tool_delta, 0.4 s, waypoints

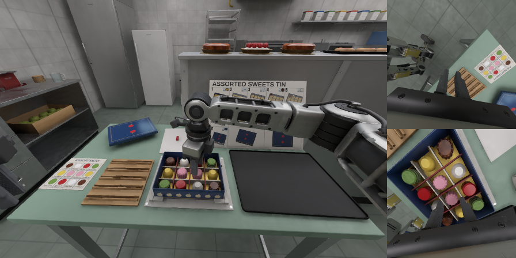R 12 342 312, 0 100 0, 38 0 92, 39. L -336 237 146, 0 100 0, -44 0 90, 16. Base. Camera 1269, 0 54 84, 100 0 0

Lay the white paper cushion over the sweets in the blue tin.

R449501444499500499500 L500500500500500499500 B500500500
